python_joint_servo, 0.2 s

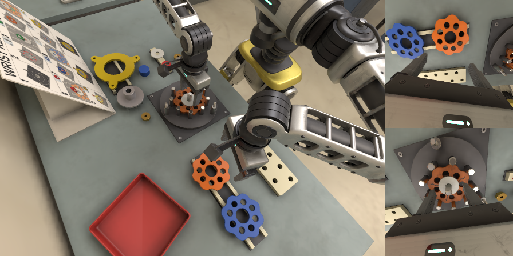R joints 94 4 -99 99 -87 81 -93, 345 60 66, 0 0 -100, 12 -99 0, 65. L joints 89 76 -83 122 -87 95 -147, 354 313 116, 0 0 -100, -24 -97 0, 99. Torso joints 365. Base. Camera 547 384 566, -27 -37 -89, -89 45 8
right.servo_j([1.647, 0.077, -1.722, 1.736, -1.518, 1.416, -1.614])
right.gripper.move(0.065)
left.servo_j([1.547, 1.324, -1.448, 2.131, -1.524, 1.662, -2.572])
left.gripper.move(0.099)
torso.move(0.365)
base.move(0.000, 0.000, 0.000)

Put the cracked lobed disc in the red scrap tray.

right.servo_j([1.623, 0.073, -1.746, 1.732, -1.548, 1.393, -1.611])
